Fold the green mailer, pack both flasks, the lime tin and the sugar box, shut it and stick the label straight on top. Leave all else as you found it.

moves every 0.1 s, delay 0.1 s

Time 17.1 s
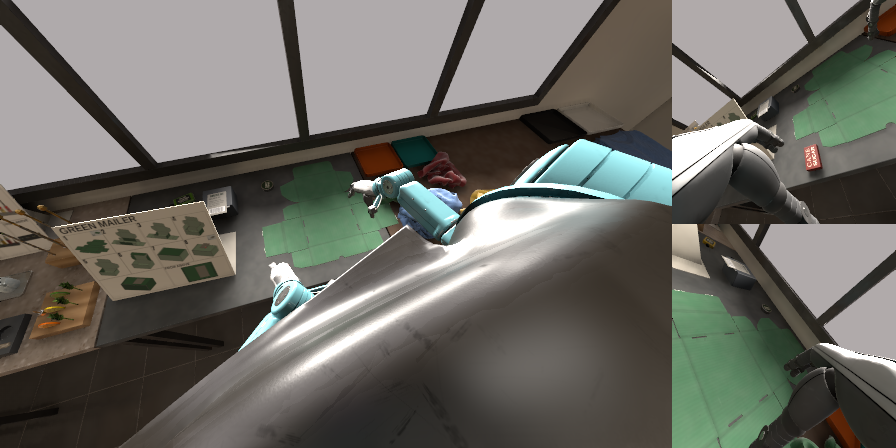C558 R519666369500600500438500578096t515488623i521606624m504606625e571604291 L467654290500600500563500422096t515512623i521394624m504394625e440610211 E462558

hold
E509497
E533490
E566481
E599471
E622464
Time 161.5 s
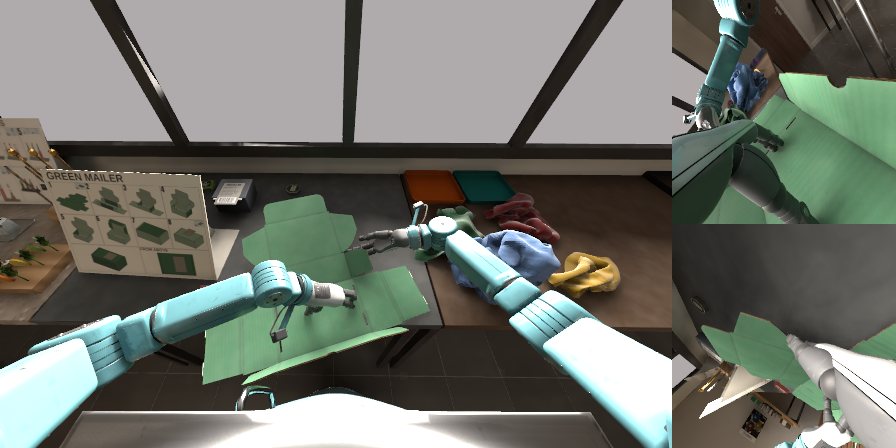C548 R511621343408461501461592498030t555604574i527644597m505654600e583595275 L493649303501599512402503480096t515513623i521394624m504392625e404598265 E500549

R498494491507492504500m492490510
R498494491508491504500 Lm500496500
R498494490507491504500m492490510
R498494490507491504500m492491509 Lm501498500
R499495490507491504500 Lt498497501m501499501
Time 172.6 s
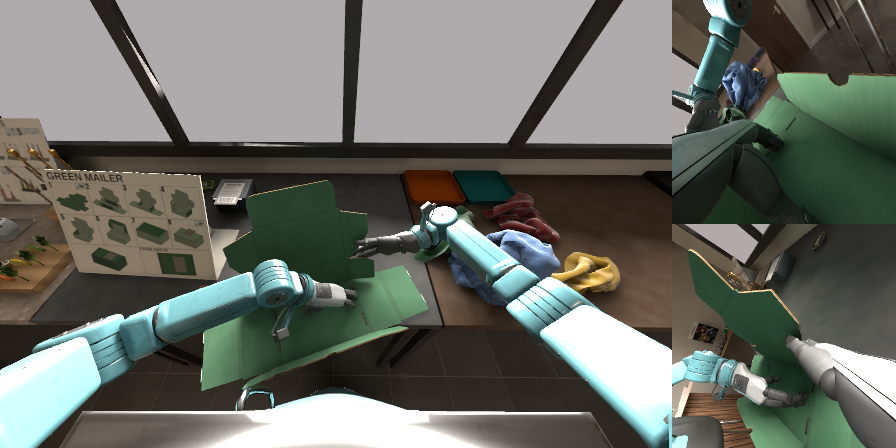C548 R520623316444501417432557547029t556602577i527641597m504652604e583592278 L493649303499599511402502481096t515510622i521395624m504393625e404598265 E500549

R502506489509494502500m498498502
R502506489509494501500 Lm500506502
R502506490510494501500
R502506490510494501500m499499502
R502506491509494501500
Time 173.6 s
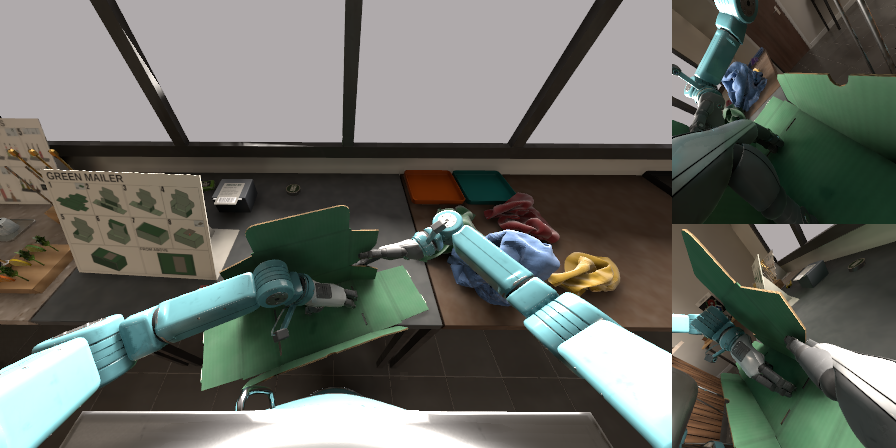C548 R523628309456529415422535552030t556602578i527641597m502652604e588594273 L493649303500599511402502481096t515510623i521395624m504394625e404598265 E500549

hold
hold
hold
Lm501505501
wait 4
R499502497499498500500
hold
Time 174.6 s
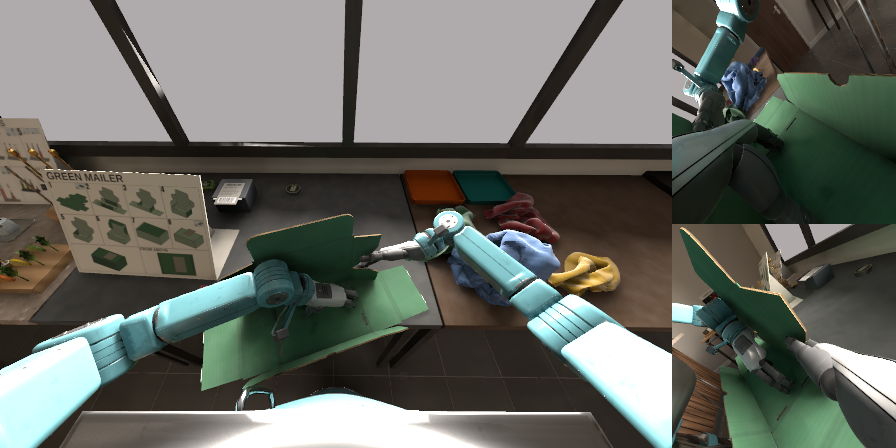C548 R524629309459534415420532551029t555602578i527641597m502651605e589594272 L493649303499599511402502481096t515510623i521395624m504394625e405598265 E500549

hold
Lt499497500
R500501497
hold
hold
hold
Lm500506502
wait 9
R500504495503495500500
R502506493507493500500
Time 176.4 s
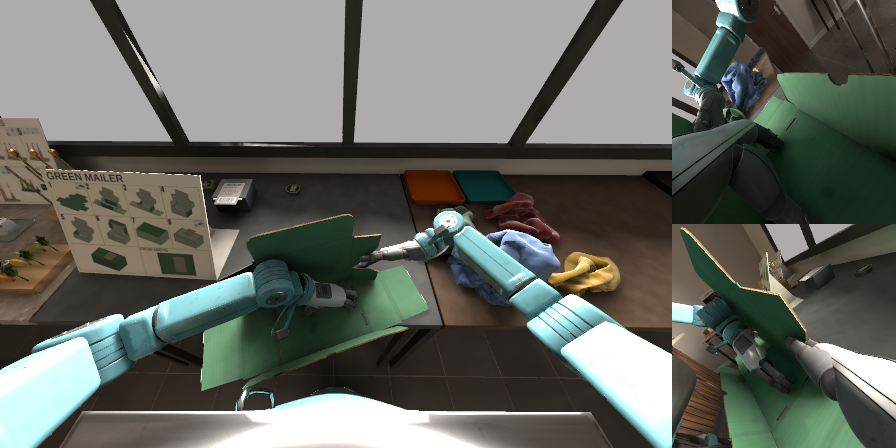C548 R524629309459534415420531551029t555602578i527641598m502651605e589594272 L493649303500599511402502481096t515510622i521395624m504393625e404598265 E500549

R503508490508491500500m501497504
R504509489508491501500
R504509488507491501500
R504510488506492500500m501497504
R505511488506492499500
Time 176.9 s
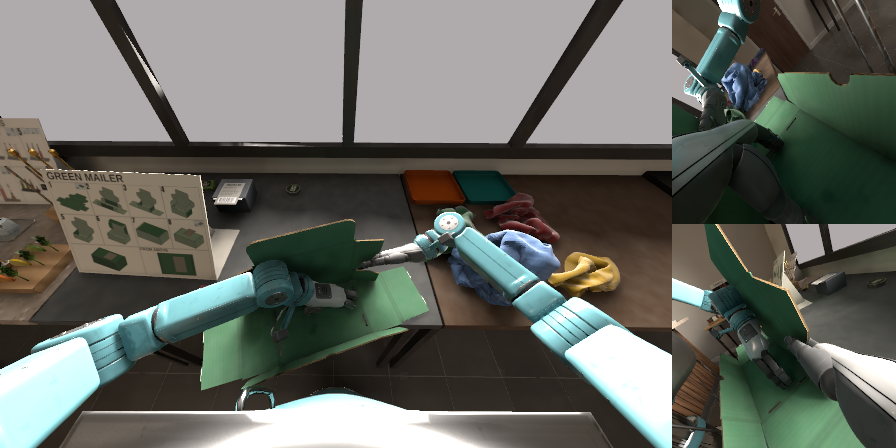C548 R526633307466547419415521548032t555602578i527644593m503653603e591595270 L493649303500599511402502481096t516510622i521395624m505394625e404598265 E500549

R505511488506491499500
R505512488506491499500i499492508m499495505 Lm498505502
R505512488505491499500i499492509
R504510489502492498500 Lm497505502
R503509490i500492509m500494507
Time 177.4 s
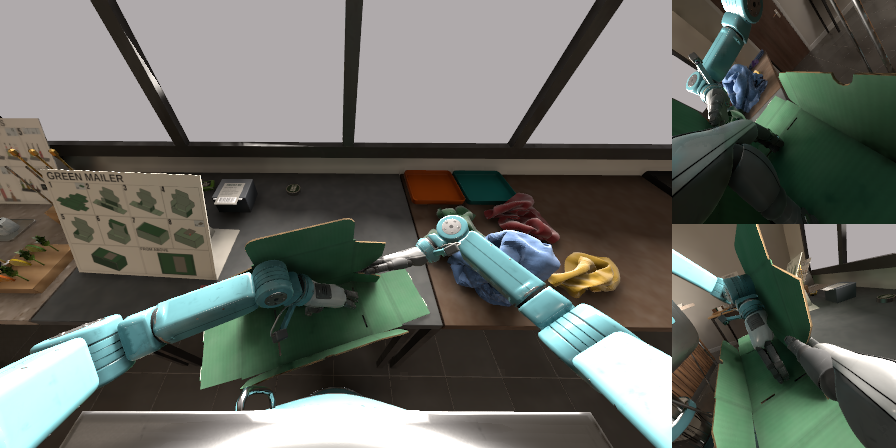C548 R529635305470558424411512544033t555602578i527647591m503654601e593595269 L494649302501599511402503482096t516510622i521395624m506394625e404598265 E500549

Lm496505502
hold
Lm496505502
Lm496505502
Lm496504502
Lm495504502
Lt500497501
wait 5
Lm497503502
hold
hold
hold
Lt501497500
hold
Lt501497501m497502502
hold
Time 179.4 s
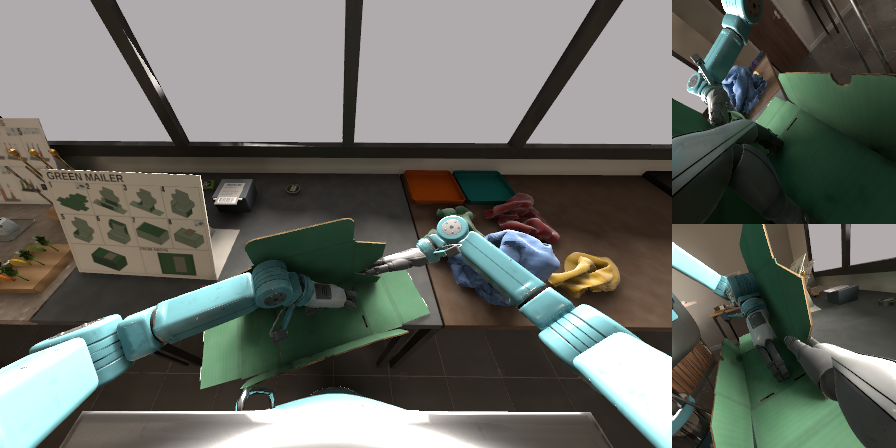C548 R529636305470558424411512544033t555602578i527647590m503654601e593595269 L494649302502599511402504482096t515510622i521395624m504394626e404598265 E500549

hold
hold
Lm497502501
hold
hold
Lm497501501
hold
hold
hold
hold
hold
hold
Lm497501501
hold
hold
hold
hold
Lt501498500
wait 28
Lm496501502
hold
hold
hold
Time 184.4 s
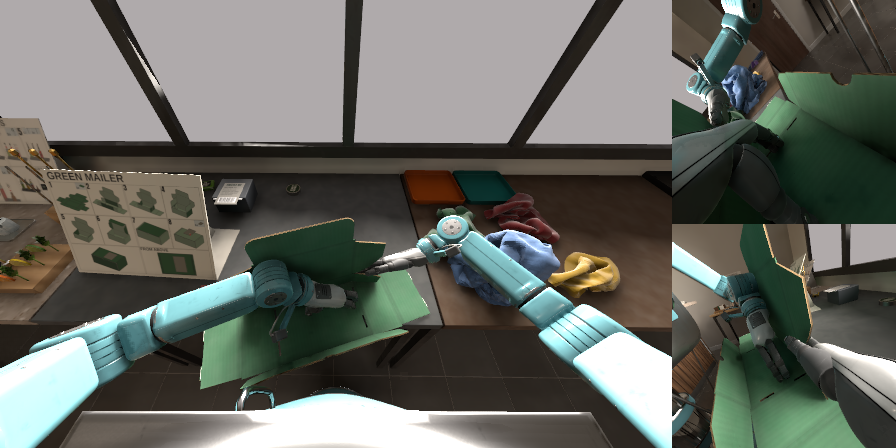C548 R529636305470558424411512544033t555602578i527647590m503654601e593595269 L494649302501599511402503482096t516510622i521395624m504394626e404598265 E500549

hold
hold
Lm497501501
hold
hold
Lt500498501
hold
hold
Lm498502500
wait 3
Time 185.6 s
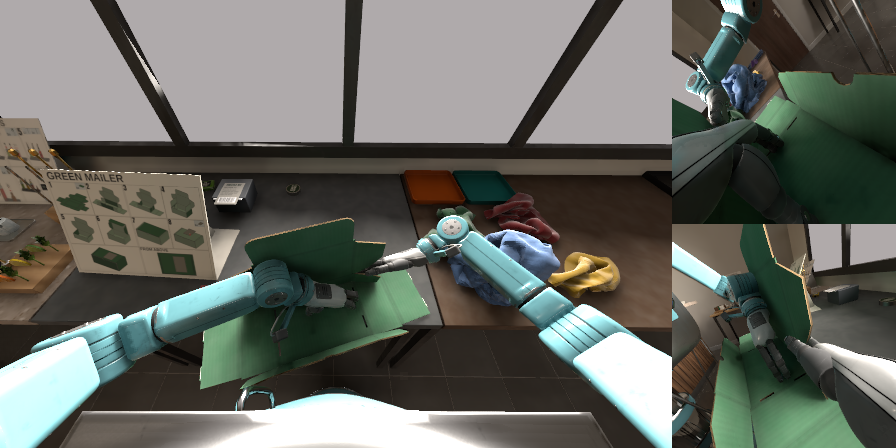C548 R529636305470558424411512544033t555602578i527647590m503654601e593595269 L494649302500599511402502482096t516510623i521395624m504393624e404598265 E500549

Lm498502502
hold
Lt499498500m498503502
Lt499497500
hold
R502507491 Lm499503502
hold
hold
hold
Lm499504502
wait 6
Lm498504502
Lt498497501m498504503
hold
hold
Lt498497500m498504502
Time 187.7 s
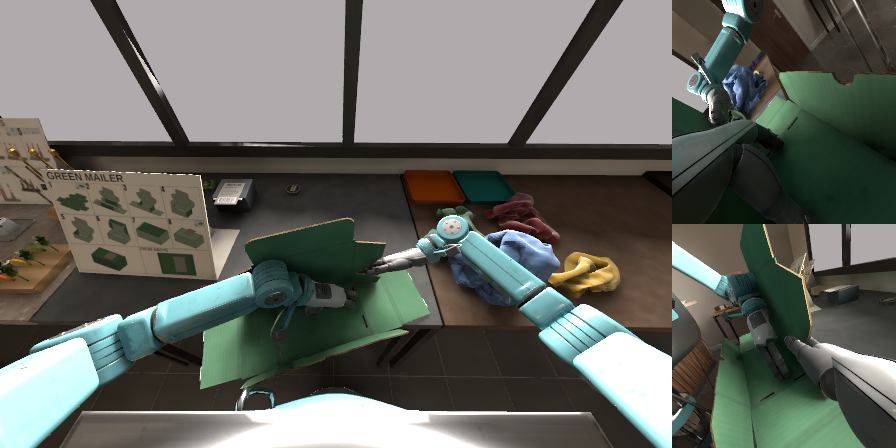C548 R529636305471558424411512544033t555602578i527647590m503654601e593595269 L494649303501599511402503482096t516510623i521394624m504394626e404598265 E500549

hold
Lm498504501
hold
Lm498504501
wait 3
Lt499498500
hold
hold
Lt500497501
hold
Lm498505501
Lt500497501
hold
hold
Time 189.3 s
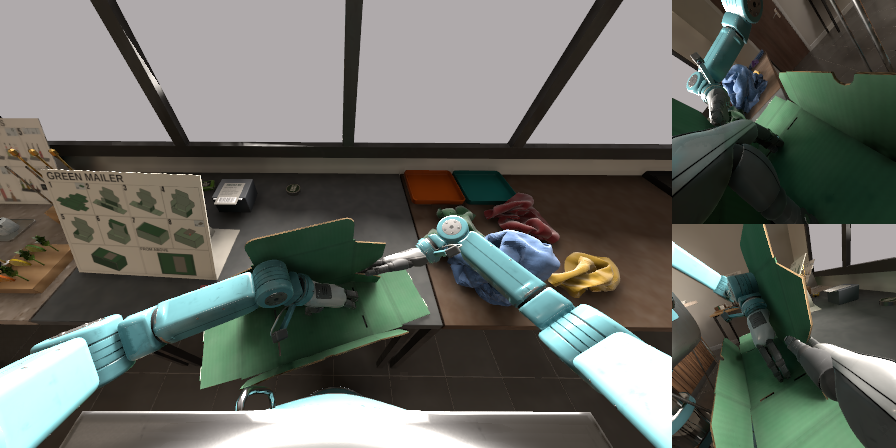C548 R529636305471558424411512544033t555602578i527647590m503654601e593595269 L494649302501599511402503482096t515510622i521394624m504393625e404598265 E500549

hold
hold
Lm498505502
hold
hold
hold
hold
Lm499505503
hold
hold
Lm498505502
hold
hold
hold
Lt500497500
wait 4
Lm498505501
hold
hold
hold
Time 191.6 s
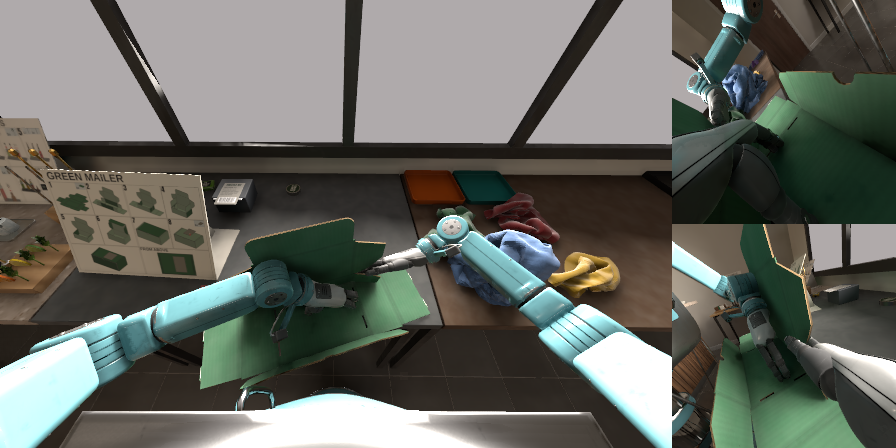C548 R529636305471558424411512544033t555602578i527647590m503654601e593595269 L494649303501599511402503482096t515510622i521394624m504393625e404598265 E500549

Lt501498501
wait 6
L496511501502498504500
L497511500505498504500
L496511499507499504500m497505502
L496511500507499505500
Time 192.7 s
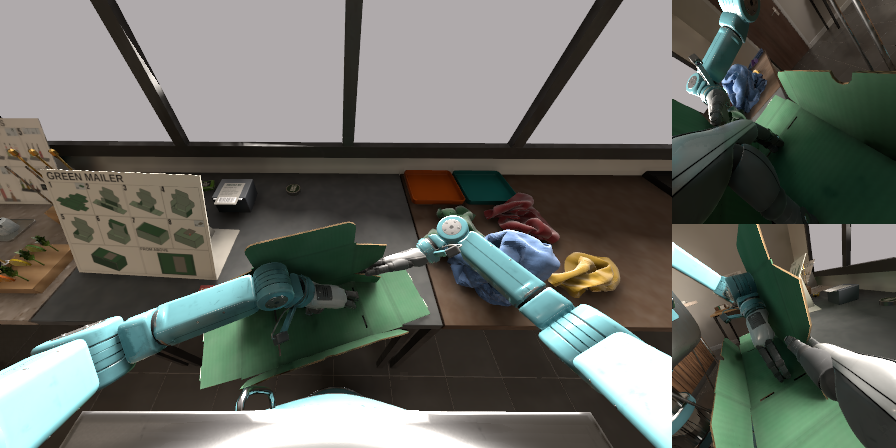C548 R529636305471558424411512543033t555602578i528647591m504654601e593595269 L494649302500599517402503482096t515510622i521395624m504394625e404599264 E500549

L496511500507498504500m497505502
L496511500507498504500
L496511500507499504500
L496511500507499504500m500504501
Ri498493508 L496511501507499504500m501502501
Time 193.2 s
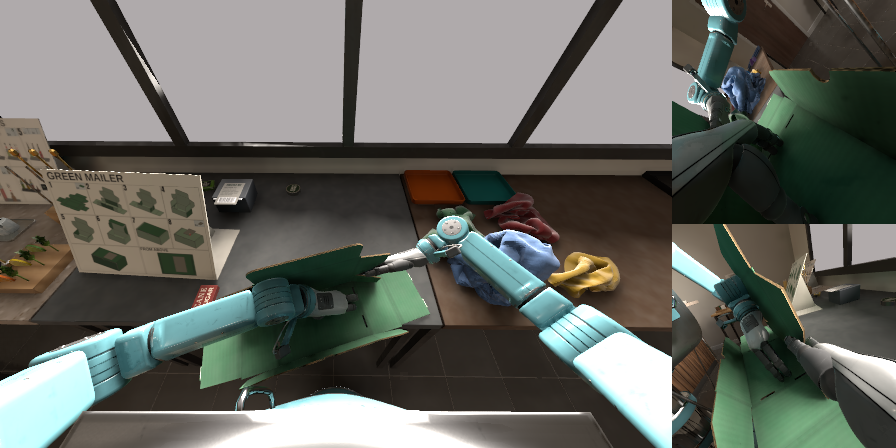C548 R529636305471558424411512543032t555602578i528645592m504654602e593595269 L494648302497595530402502482096t515509623i521393623m501397627e404601260 E500549

L496511501508499504500m501500500
L497512501508499504500i501503501m502499500
L497512502507499504500i501504501m502497498
L497511502504499503500i502506502m502496498
Li502508503
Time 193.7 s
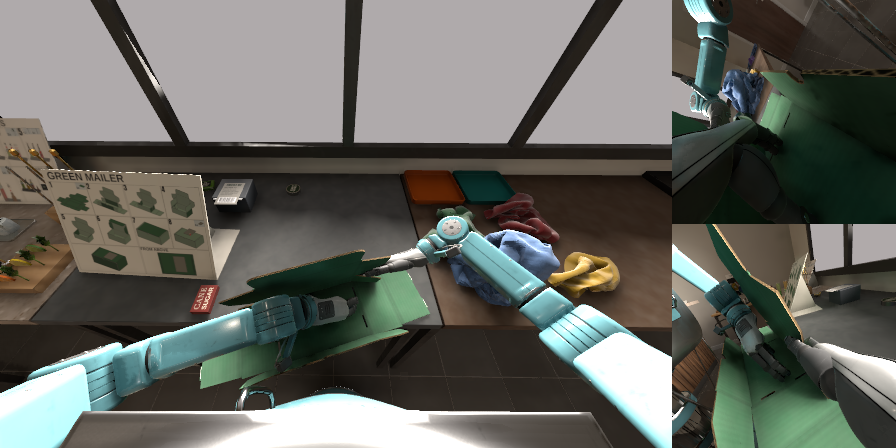C548 R529636305471558424410512543032t555602578i528645592m504654602e593595269 L494648302494590543402502482096t515509623i520392623m503396626e405603256 E500549

L496511503500499503500i502511503
Lt502498500i502512503
Li502513503
Li502515504
Li502518505
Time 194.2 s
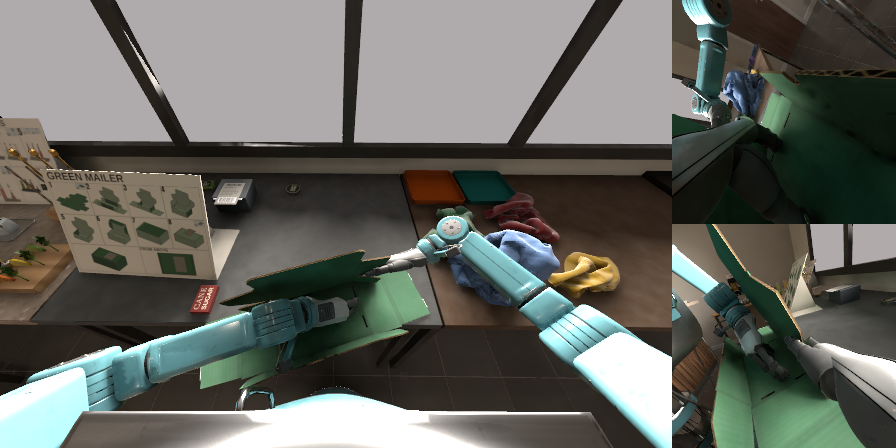C548 R529636305471558424410512543032t555602578i528645592m504654602e593595269 L494648302495590543402503482096t515510622i520393623m504394625e404603255 E500549

hold
Li502517504
hold
hold
hold
Li502516504
Lt503498501
hold
Li503516504
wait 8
Li502515503
hold
hold
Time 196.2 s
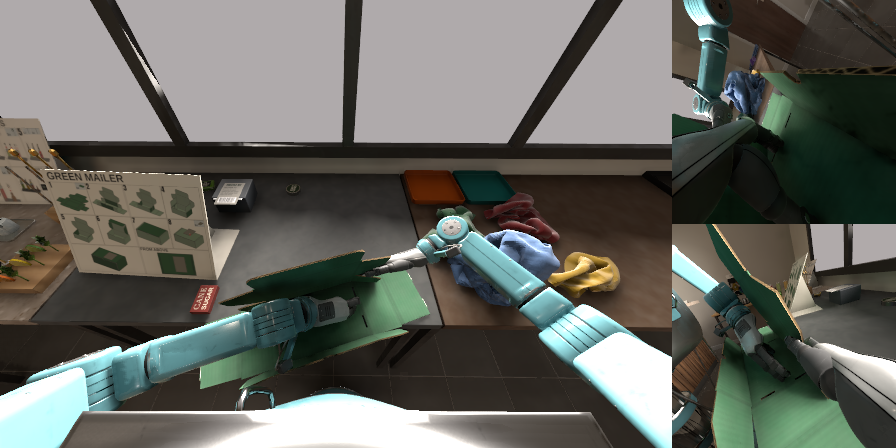C548 R529636305471558424410512543032t555602578i528645592m504654602e593595269 L494648302496590544402504482096t516510623i521395624m504394625e404603255 E500549

R502508491
R502510488 L495513502
R503511486
R503511485497496496500
R503512485 L495514503
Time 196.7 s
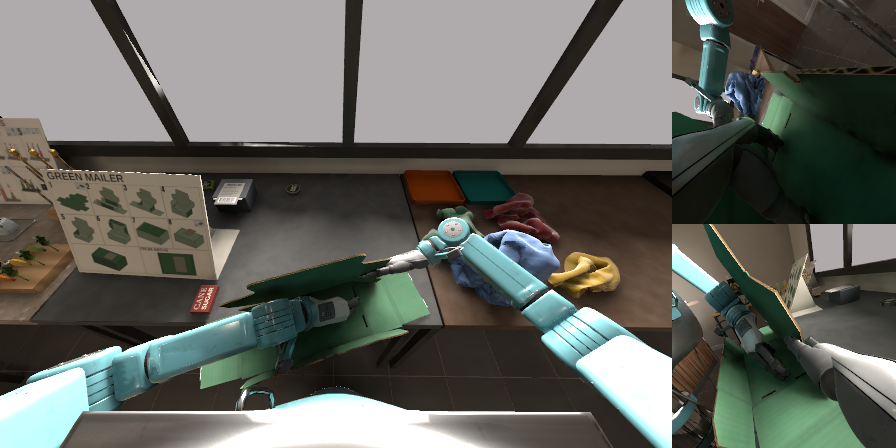C548 R529636304470559425411511544033t555602578i529646591m504655600e594595267 L494648302496590544402504482096t516511622i521395624m504394625e404603255 E500549

R503512485i498492509
R504513484 L494516503
R505514484
hold
Rm498492510 Lt502497500
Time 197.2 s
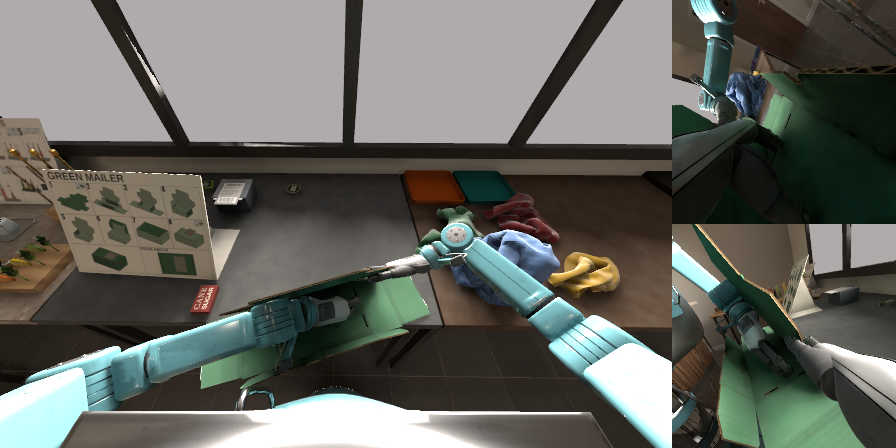C548 R530637302469559426411509545035t555602578i530648589m505658597e595596265 L495648302497590544402505482096t515511622i521396624m504394625e404603255 E500549

Rm498492510
hold
R503511488
hold
hold
Lt503497501
hold
Rm498493509
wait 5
Li504515503
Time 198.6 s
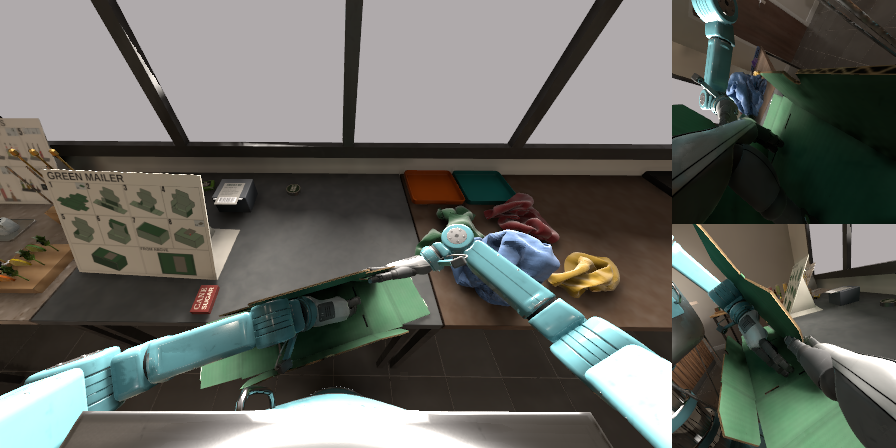C548 R530637302469559426411509545036t555602578i530648588m506658596e596596264 L495648302497590544402505482096t515511622i521396624m504394625e404603255 E500549

hold
hold
Li503515504
hold
hold
Li504515503
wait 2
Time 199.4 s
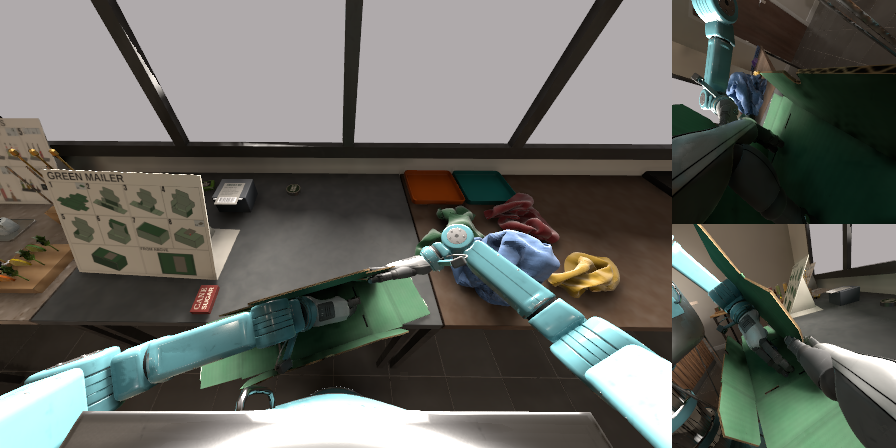C548 R530637301469559426411509545036t555602578i530648588m506658596e596596264 L495648302497590544402505482096t516511622i521396624m504394625e404603255 E500549

hold
R501507493493496494500
R498503498490498494500
R497500501489499494500
R496498502490499494500m498494508
R495496503490499495500
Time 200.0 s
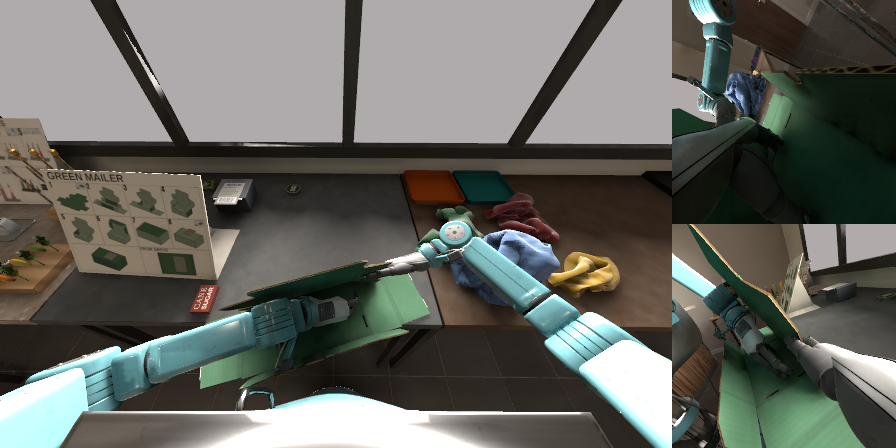C548 R529635303468554422413515546033t555602578i530646592m505656599e593595267 L494648302496590544402505482096t516511622i522396624m504394625e404604255 E500549

R495494504489500495500m500495506
R495494505488501496500i500493508 L494514502i502515503
R495495506488502496500m501496505 L494513502
R495495506488503497500m501496504 Lt503497500
R495495505488503497500t500500501m500496504
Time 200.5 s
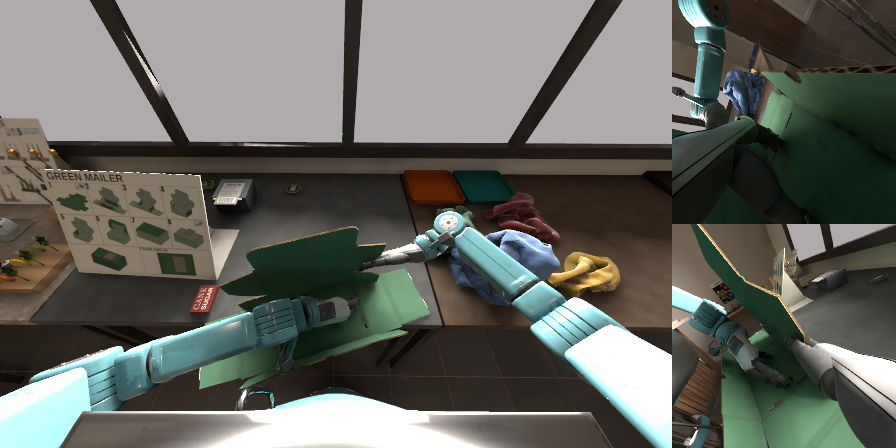C548 R526631307466542416416526548031t555602578i527643595m503653603e590594272 L494649302495590543402503481096t516511622i522396624m504394625e405604255 E500549

R496495505489503498500t499500501m500496504
R499495506489503498500t498501500i502498502m500498502 Li501515503
R505496507491502498500m501499501
R511497508492502498500t498502498 L495511502
R515499509493502499500i500499501 Li500515504
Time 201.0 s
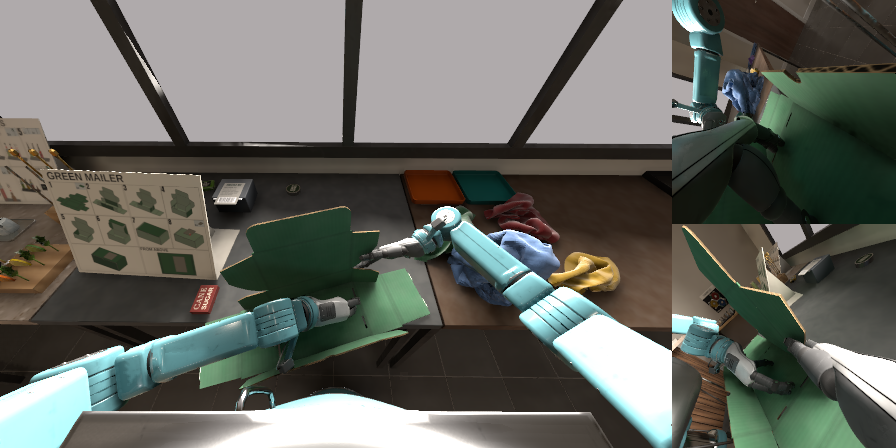C548 R526627311461527412421539547028t554602579i529640599m504649607e587592276 L494649302494590543402503482096t516511622i522396624m504394625e405604255 E500549

R515500508493502499500
R514500505495502499500m500499501 Li500514503
R514500500496502499500 L495510503t504497501
R514501495
R512501492499501500500e514499491 L494510503
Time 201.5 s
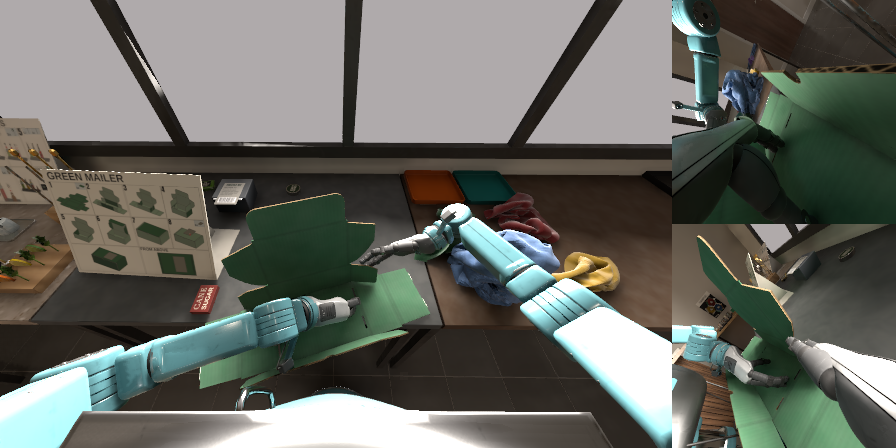C548 R533627313458520412423544546025t552603578i529639600m504647609e588591277 L494649302494590543402503482096t516511622i522396625m504394625e405604256 E500549

R507502490500501500500
R501502488501501500500
R497502485502501500500
R495501485502501500500 L495511502
R491501487 Li500513503
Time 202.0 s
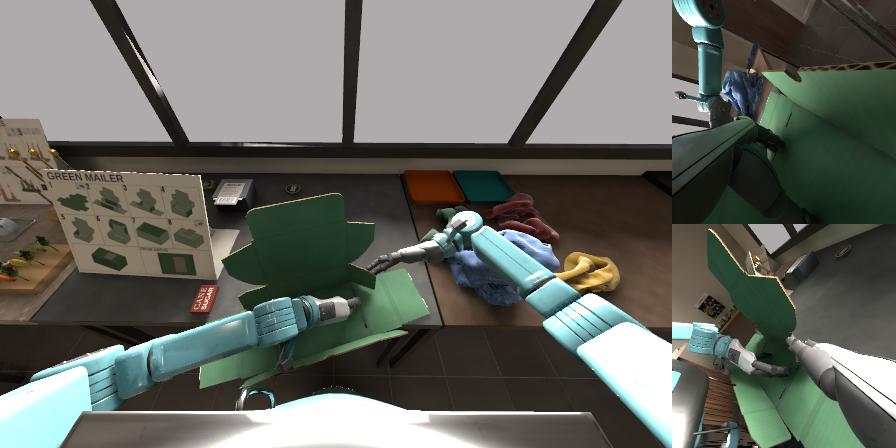C548 R535627307456521413424543549025t552603578i529639600m505647609e594592271 L494649302494590543402502482096t516510622i521397625m504394625e405604256 E500549

R488501490501500501500
R486502492
R486502493500499500500
R484502494
R484501495 L494511502
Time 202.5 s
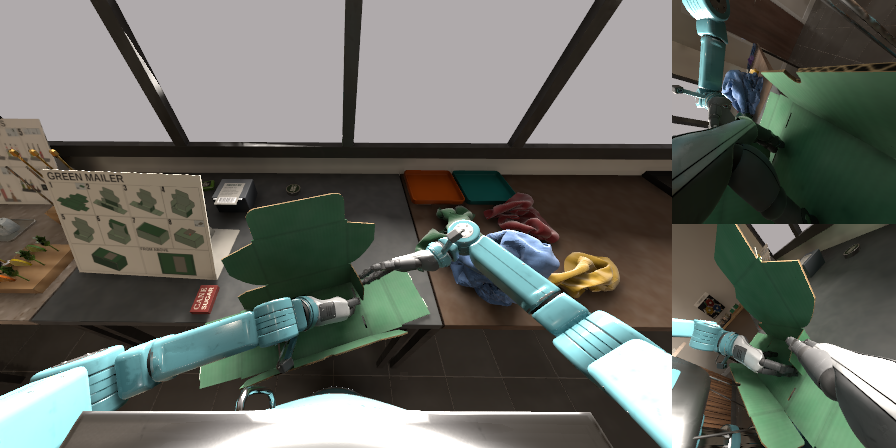C548 R529628301455523413424542550024t552603578i529639600m505646611e596594266 L494649302494590543402502482096t516511622i521398625m504394625e405604256 E500549

R488501496
L497511501m500494499
Li503512503m499492499
Li504512503m499491499
Lm499490498
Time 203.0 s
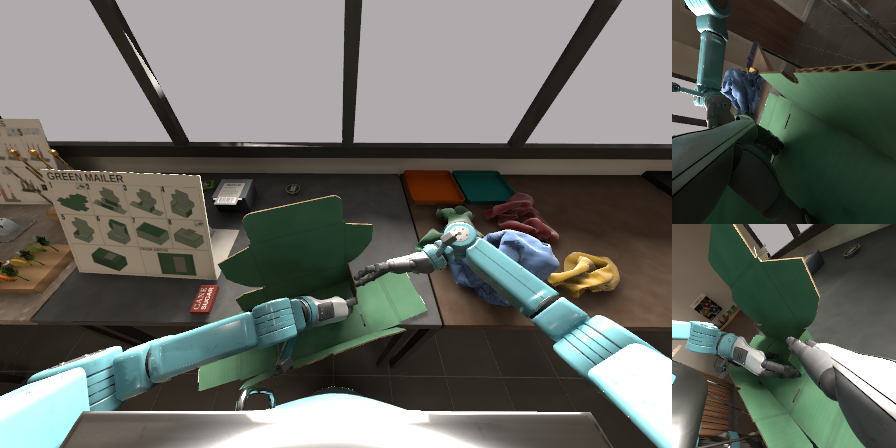C548 R526628300453524415426542552024t552603578i527639600m504646611e596595265 L493649303493590544402502481096t516511622i519398625m504400626e404604255 E500549

Lm499489498
Li505512502
Lm499489497
Lm500489496
Ri501500500 Li505512503m500488497
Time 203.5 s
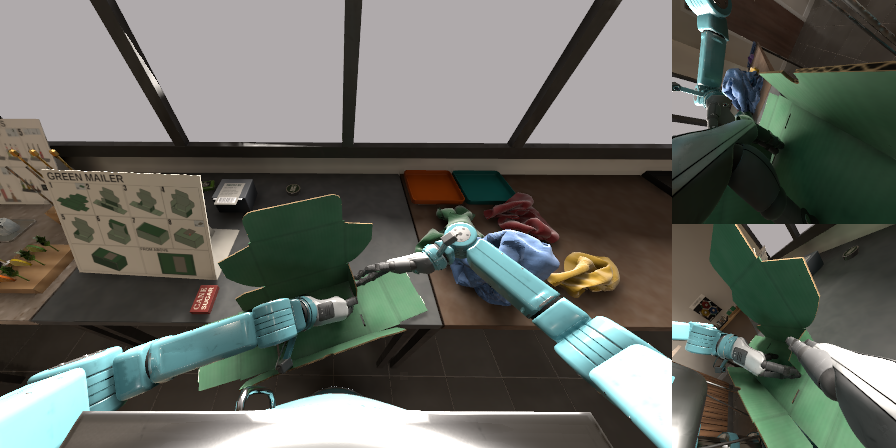C548 R526628301453524415426542553024t552603578i527639600m504646611e596595264 L493649303493590544402502481096t516511622i520398625m504396626e404604255 E500549

Lm500488497
hold
hold
Li505512502m499489496
Ri501499501
hold
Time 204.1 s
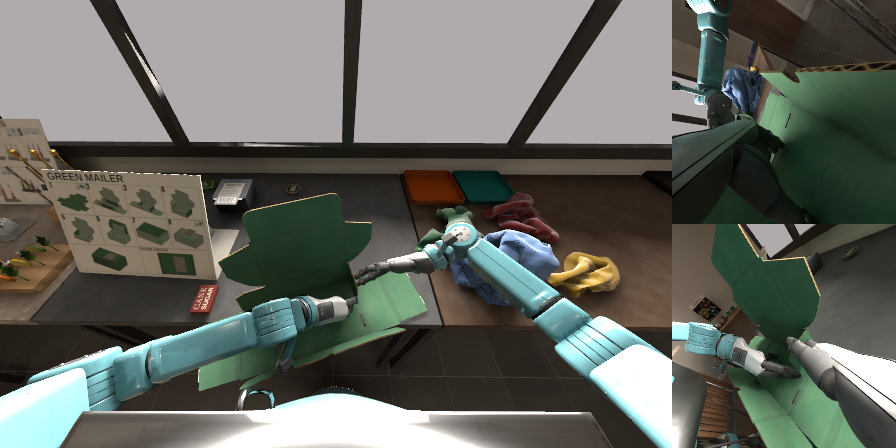C548 R526627301452524416426542553024t552603578i527639599m504646611e596595264 L493649303493590544402502480096t516511622i520398625m504395626e404604255 E500549

Li505513503m500489497
Lm500489497
hold
Rm501503497 Li506513503
Ri501498502 Lm500489497
hold
Rm501502498
hold
Rm501501499
Rm501500500
hold
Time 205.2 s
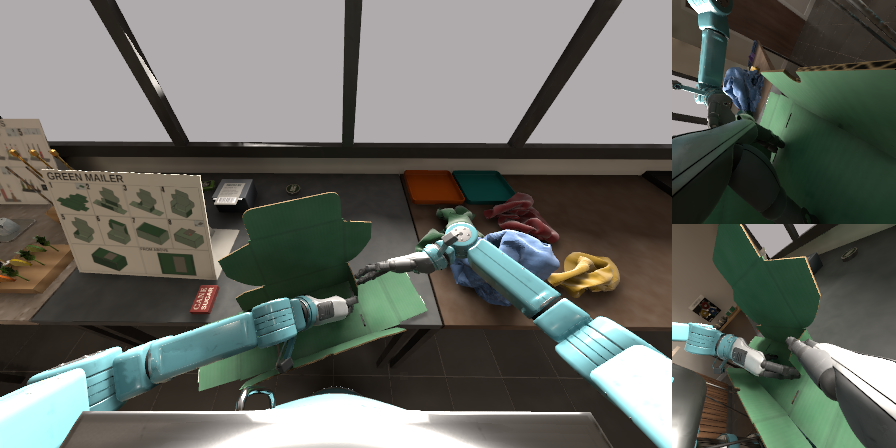C548 R526627301452524416427541554025t553603578i527639599m504647610e596595264 L493649303493590544402502480096t517511622i521398625m504393625e404604255 E500549

Lm499490497
R500502498499494500500i500499502
R513502502501494498500i500499501 Li505513503
R525502507503494497500i500498502 Lm499492497
R532500511504495497500i501500500 Lm500503500
R532500508505496497500 Lm501508502
R530501501507497496500 Li504511502m501509503
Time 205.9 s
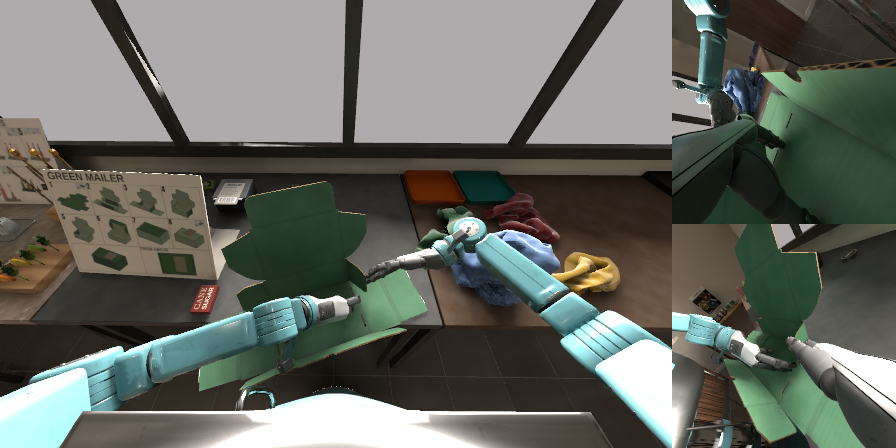C548 R535628303457529414425541552024t553603578i527638600m505647610e599593266 L494649303494590544402503481096t517511622i521400626m503385623e405604255 E500549

R526504491509497496500
R523505483510497497500 Lt502497500
R520506477511497498500
R516508474511497500500
R513509472511496501500e521490472
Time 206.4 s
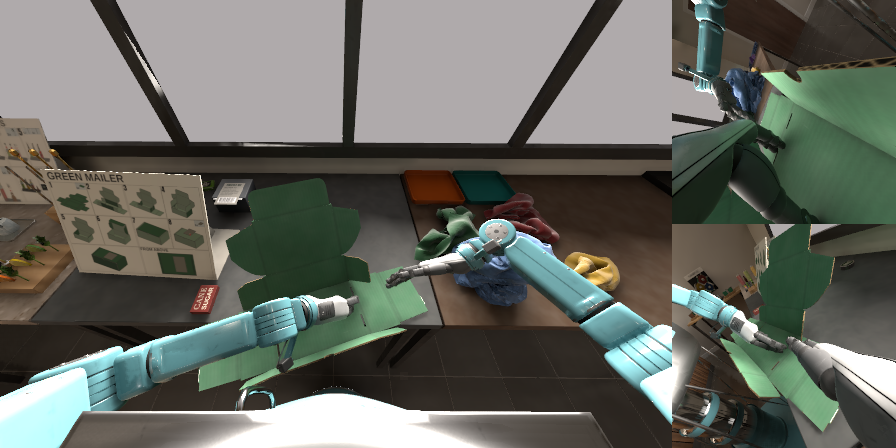C548 R549630297464546419425537555025t553603578i528639599m505647610e609589258 L494649303494590544402503481096t516511622i521400626m504393625e405604255 E500549

R512510472510495501500
R511510471510495502500
R512511470510495502500
R512512469510496502500
R511514470510496502500
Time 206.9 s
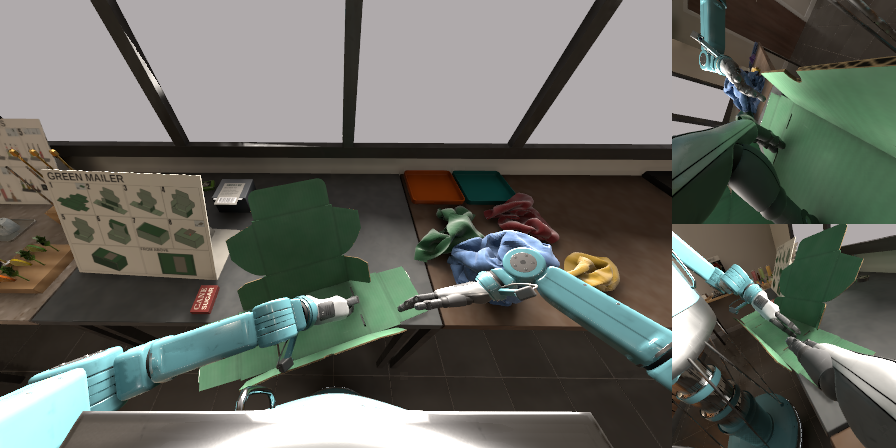C548 R557637280469562428419523554025t553603578i528639599m505647610e620581240 L494649303494590544402503481096t516511622i521400626m504394625e405604255 E500549

R508514471510496503500
R505515471510497504500
R502513477507498504500 Li503511502
R501507488504499502500
R500502498501500501500
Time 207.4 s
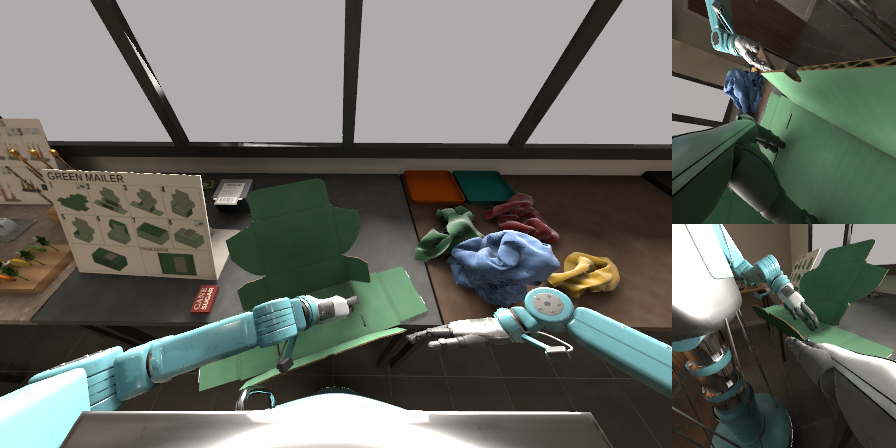C548 R560644267469571437415510552025t553603578i528639599m505647610e624576231 L494649303494590544402503481096t516511622i521400626m504394625e405604255 E500549

hold
Lt503497501
hold
hold
R494502500501499501500 Li504510502
R488503499502499502500
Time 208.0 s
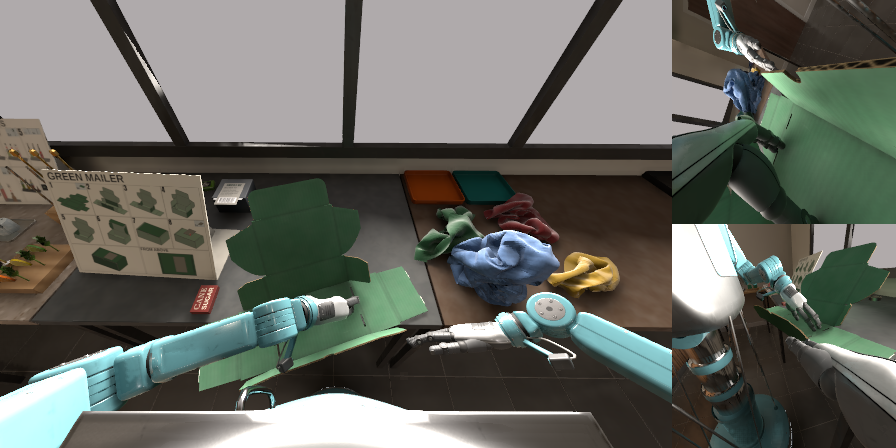C548 R560644266468571437415508553025t553603578i528639599m505647610e624576230 L494649303494590544402503481096t516511622i521400626m504394625e405604255 E500549

R485503501501499502500
R487502504500499502500
R491501510
R494499513498500501500
R494498515496500500500
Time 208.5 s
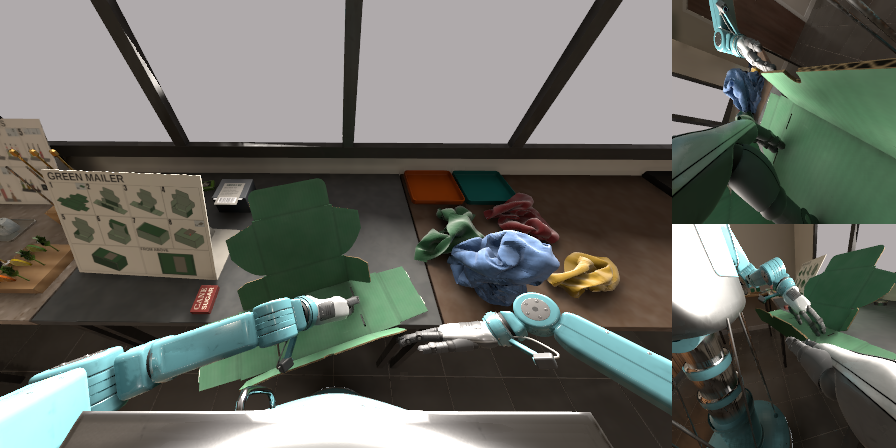C548 R553645269467571438414505551025t553603578i528639599m505647610e621582232 L494649303494590544402503481096t516511622i521400626m504394625e405604255 E500549

R494497516496500500500
R492496515495501500500
R491495513493502500500
R491493512492502500500
R492492513492502500500
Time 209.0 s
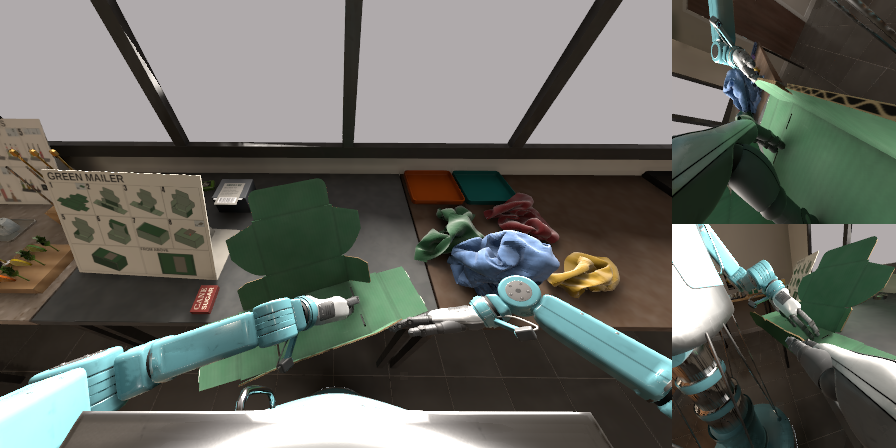C548 R550643275466565432415509551025t553603578i528639600m505647610e617586238 L494649303494590544402503481096t516511622i521400626m504394625e405604255 E500549

R492492512492502500500
R491492511492503500500m500502498
R488493508492503500500
R486494506492503500500
R486494503491503500500
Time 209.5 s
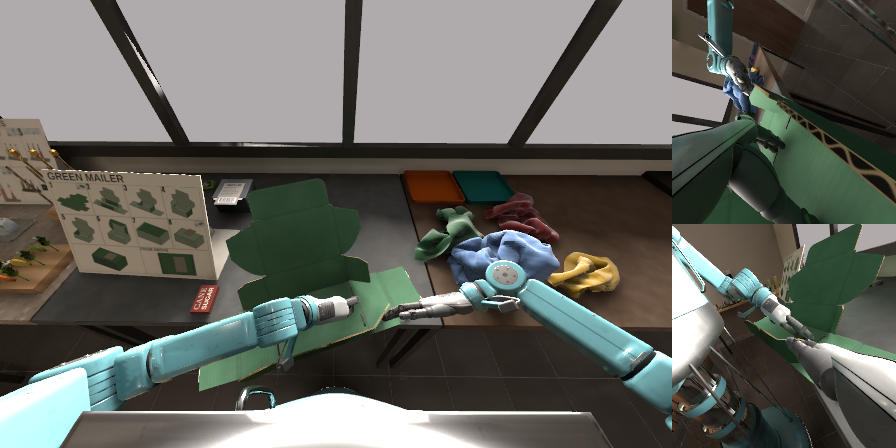C548 R545638280463555425417518553024t552603578i528639600m504645612e614589244 L494649303494590544402503481096t516511622i521400626m504394625e405604255 E500549

R487493502491503500500
R486494501492502500500
R485496500493501499500 Li505511502
R484496499494501499500
R485496499494501500500
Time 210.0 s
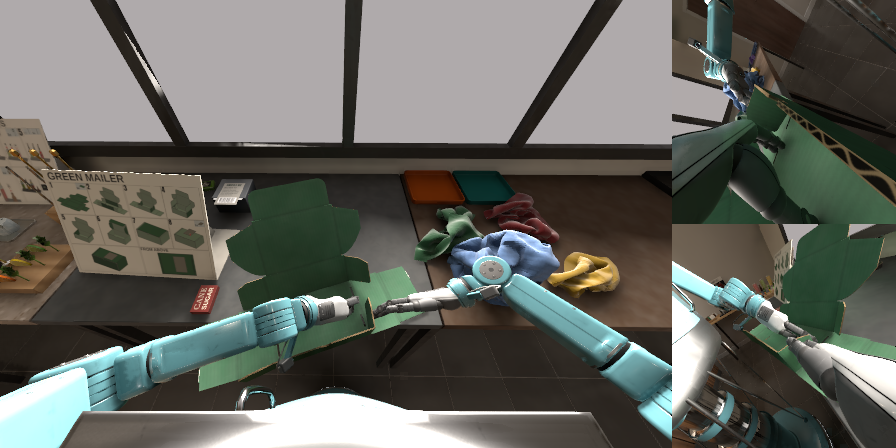C548 R537635280460543419420527553024t552603578i527639600m504646611e610592247 L494649303494590544402503481096t516511622i521400626m504394625e405604255 E500549

R491498500
R494500499 Lm500498499
hold
Li504511502m500496498
Lm501495498
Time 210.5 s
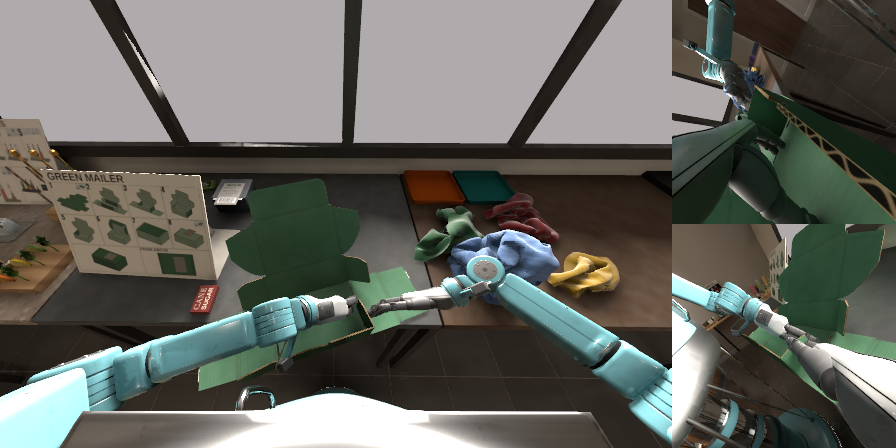C548 R534634280458539418422530555023t552603578i524637602m504646611e609593247 L493649303494590544402503480096t516510622i522399625m504397626e404604255 E500549

Lm501494498
Li503512502m501493498
hold
Li503512503
Lm501494498
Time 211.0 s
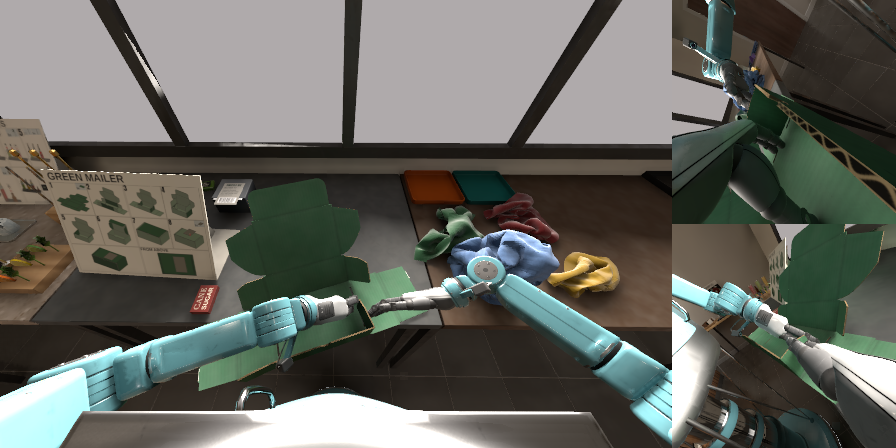C548 R534634280458539418422530555023t552603578i524636602m504646611e609593247 L493649303494590544402503480096t516510622i521399625m503395625e404604255 E500549

Lm502494498
Li503511502
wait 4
Lm502495499
Li502511502
Lm502496499
hold
hold
Li502512503m502498499
hold
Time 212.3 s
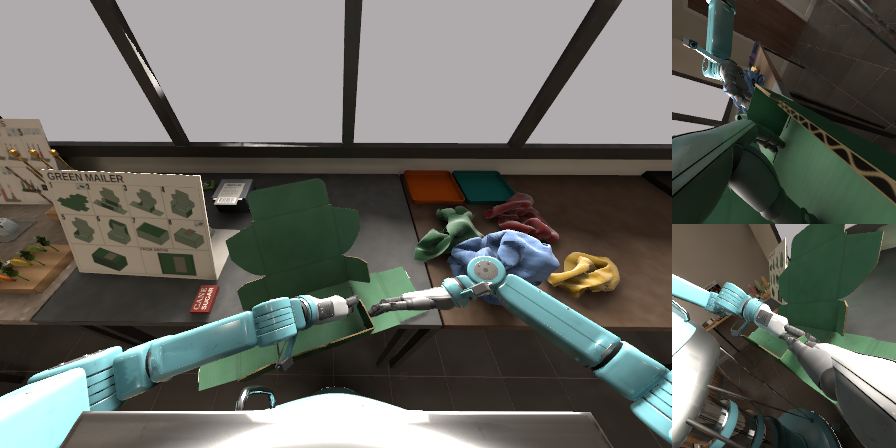C548 R534634280457539418422529555023t552603578i524636602m504646611e609593247 L493649303494590543402503480096t516510622i521399625m504392625e404604255 E500549

Li502511502
Li502511502
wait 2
Lm502498498
R501502500501496500500
R510503501504496500500
R519503504507496500500 Lm503497499
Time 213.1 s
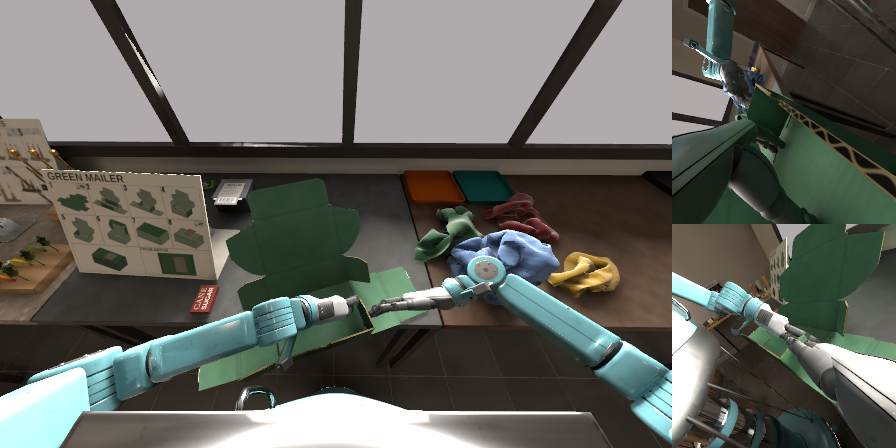C548 R535634280459540418421529554023t552603578i526637601m504646611e609593247 L493649303494590543402503480096t516510622i521399625m504393624e405604255 E500549

R525503506508497501500 Li502511502m500500501
R526503506508497501500 Lm499502501
R526503505508497500500 Lm498502501
R521503504507498500500 Lm499502501
R511502502 Li503511502
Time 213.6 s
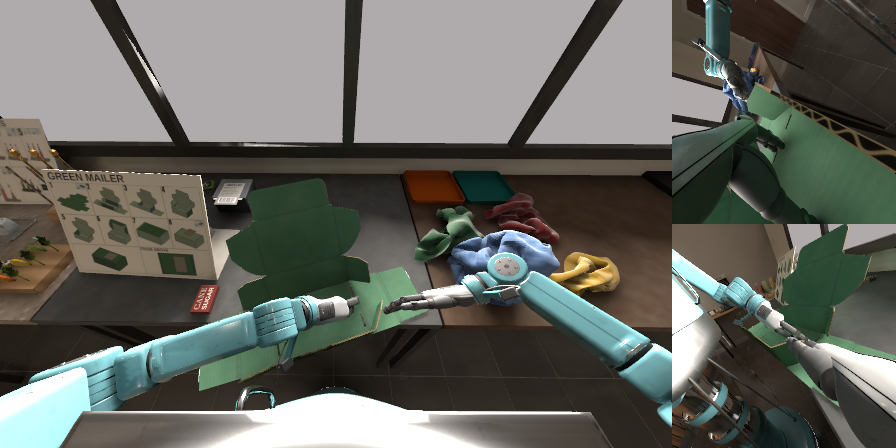C548 R547636283462552423418520554024t552603578i528639600m504646611e614589245 L494649303494590544402503481096t515510622i520400625m505393625e405604255 E500549

R503501501 Li504511502
hold
hold
Li504511503
hold
R500501502
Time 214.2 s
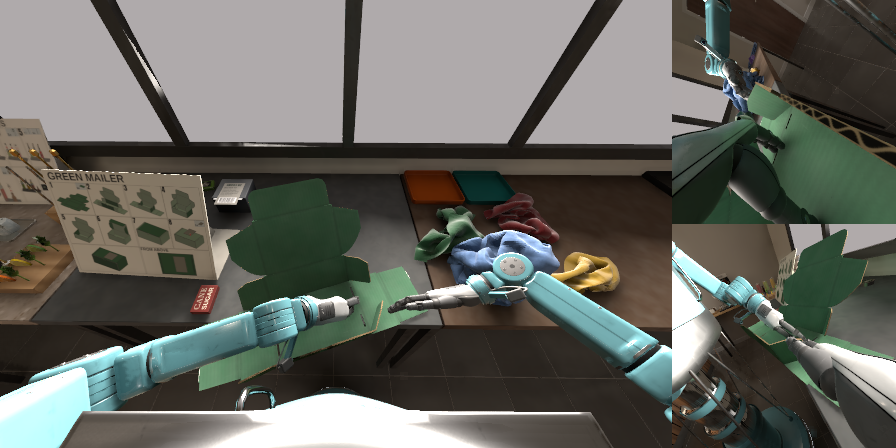C548 R549636283462553424418519554024t552603578i528639600m504646611e614588245 L494649303494590544402503481096t515510622i520400626m504394625e405604255 E500549

Li505510502
hold
Li505509501
hold
Li505509502
